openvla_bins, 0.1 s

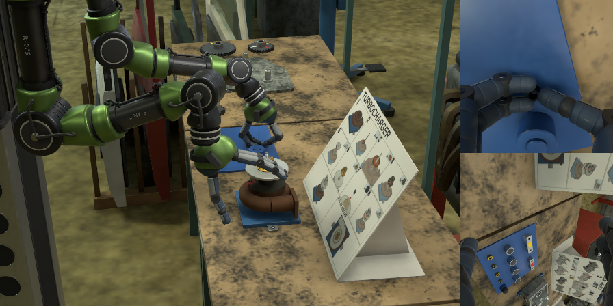R 45 84 1535, 66 71 26, 75 -63 -19, 126, tips 0 -75 146, 12 74 147, -12 74 147. L 86 -14 2160, 2 88 48, 95 14 -29, 2, tips 0 10 129, 12 -9 131, -12 -9 131. Base. Camera 1028, -2 -88 -48

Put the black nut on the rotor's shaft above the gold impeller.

128 128 128 128 128 128 255 128 128 128 128 128 128 128 128 128 128 125 125 128 128 128 0 128 128 128 128 128 128 128 128 128 128 128 128
